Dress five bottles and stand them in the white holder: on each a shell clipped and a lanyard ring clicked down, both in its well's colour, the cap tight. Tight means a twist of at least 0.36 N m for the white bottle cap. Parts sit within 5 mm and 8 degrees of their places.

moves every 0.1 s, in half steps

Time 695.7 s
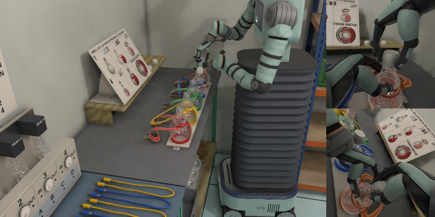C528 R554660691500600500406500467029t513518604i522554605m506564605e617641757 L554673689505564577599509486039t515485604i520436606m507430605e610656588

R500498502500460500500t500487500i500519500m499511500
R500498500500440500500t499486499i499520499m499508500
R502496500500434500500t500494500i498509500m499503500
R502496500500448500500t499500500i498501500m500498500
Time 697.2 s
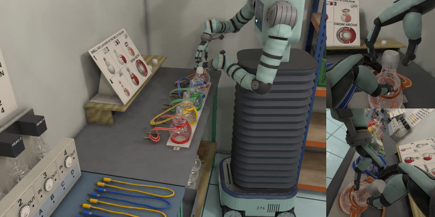C528 R554661692500600500434500425051t513508604i520570605m505571605e613630766 L554673689504564577599509487039t515486605i519438606m507431605e610656587

hold
Ri500495500m500495500
Rt500504500i500495500m500495500
Rt500504500i500495500m500495500
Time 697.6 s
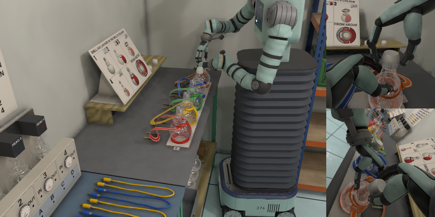C528 R554661692500600500434500425039t513513604i520565605m505565605e613630767 L554673689504564577599509487039t515486605i519438606m507431605e610656587

Ri500495500m500495500
Rt500504500i500495500m500495500
Rt500499500i500495500m500495500
Ri501500500m501500500
Rt501516497i499493498m500494498
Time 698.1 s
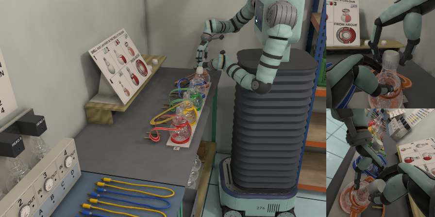C528 R554661692500600500434500425033t513514604i520559606m505560605e613630767 L555673689504564577599509487039t514486605i519438606m507431605e610656587

Rt503533490i498486496m499487495
R500496500500502500500t505542481i497480493m499480491
R500496500500512500500i498480493
R500496500500524500500t505541480i498478492m499478490
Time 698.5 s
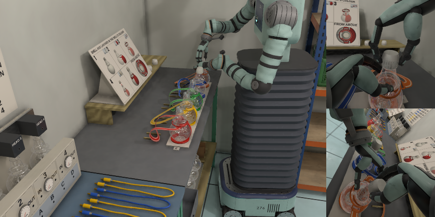C528 R554661692500600500431500428028t513519604i520558605m506560605e614630766 L554673689505564577599509487039t515486605i519438606m507431605e610656587

R500496498502530500500t505540481e509522483
R500496498502532500500
R500496500500532500500t508541480
R500496500500528500500
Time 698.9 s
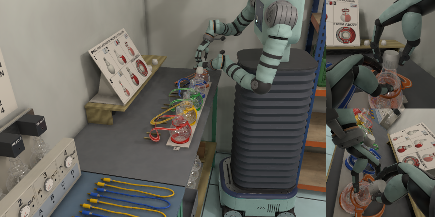C528 R554661692501600500418501443027t507518604i522555605m506560605e615635763 L554673689505564577599509486039t515485605i519437606m507431605e610656587

R500496500500518502500t513541480i495482493
hold
Rt516541479
hold
